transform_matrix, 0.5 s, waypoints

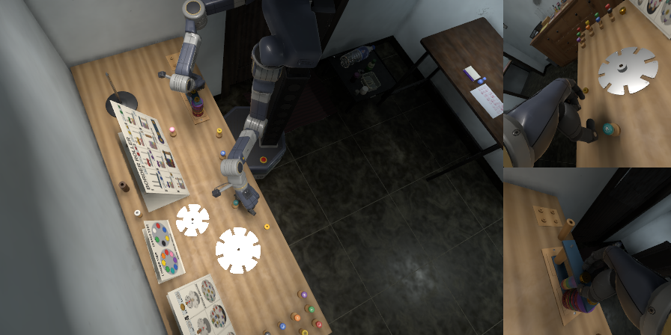R 369 101 137, 0 0 -100, -43 -90 0, 31, tips 15 24 124, 24 70 125, 6 70 125, -9 40 65, -21 39 59. L 153 651 111, 0 0 -100, 64 -77 0, 28, tips 16 -17 107, 16 -77 108, 7 -43 74, -10 -40 66, -21 -39 59. Base. Camera 304 948 1393, -14 -34 -93, -99 6 13
right matrix: 0.901 -0.434 -0.002 0.369 -0.434 -0.901 0.004 0.101 -0.004 -0.003 -1.000 0.137; gripper: 0.031; thumb: 0.015 0.024 0.124; index: 0.024 0.070 0.125; middle: 0.006 0.070 0.125; ring: -0.009 0.040 0.065; little: -0.021 0.039 0.059
left matrix: 0.765 0.644 -0.002 0.153 0.644 -0.765 0.004 0.651 0.001 -0.004 -1.000 0.111; gripper: 0.028; thumb: 0.016 -0.017 0.107; index: 0.016 -0.077 0.108; middle: 0.007 -0.043 0.074; ring: -0.010 -0.040 0.066; little: -0.021 -0.039 0.059
base: 0.000 0.000 0.000

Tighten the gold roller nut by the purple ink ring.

right matrix: 0.907 -0.422 0.001 0.369 -0.422 -0.907 0.002 0.101 0.000 -0.002 -1.000 0.136; gripper: 0.027; thumb: 0.015 0.027 0.124; index: 0.024 0.066 0.125; middle: 0.006 0.067 0.125; ring: -0.010 0.040 0.066
left matrix: 0.765 0.644 -0.002 0.153 0.644 -0.765 0.004 0.651 0.001 -0.005 -1.000 0.111; index: 0.016 -0.077 0.107; little: -0.021 -0.039 0.060
